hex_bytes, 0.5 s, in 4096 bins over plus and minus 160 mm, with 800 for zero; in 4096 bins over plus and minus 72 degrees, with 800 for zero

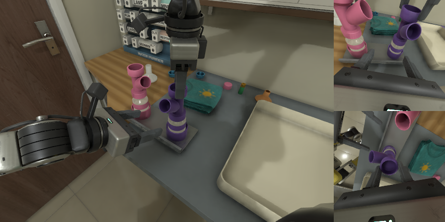R 30 211 312, -1 100 1, 1 -1 100, 45. L -54 296 272, 65 45 62, 69 1 -73, 79. Base. Head -21 43. Camera 395, 0 68 73, 100 0 0

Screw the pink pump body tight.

8018077577FB7FE8176227FD4378BCACA8116A254B800800800800800
